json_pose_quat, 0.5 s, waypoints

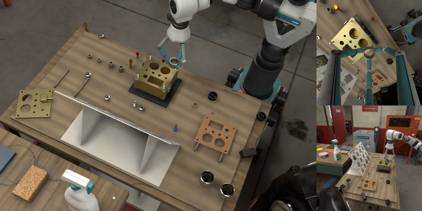R 570 -305 166, 0 1 -100, -43 90 1, 35, tips 0 -25 199, 21 12 199, -20 11 199. Base. Camera 1451 65 1250, -51 -24 -83, -51 86 7
{"arm": {"position": [0.570, -0.305, 0.166], "rotation": [0.001, 0.219, -0.976, -0.004], "gripper": 0.035, "thumb": [0.000, -0.025, 0.199], "index": [0.021, 0.012, 0.199], "middle": [-0.020, 0.011, 0.199]}, "base": [0.000, 0.000, 0.000]}

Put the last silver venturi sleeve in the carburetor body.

{"arm": {"position": [0.580, -0.333, 0.136], "rotation": [0.000, 0.221, -0.975, 0.001], "gripper": 0.020, "thumb": [0.000, -0.016, 0.197], "index": [0.011, 0.004, 0.195], "middle": [-0.010, 0.006, 0.196]}}
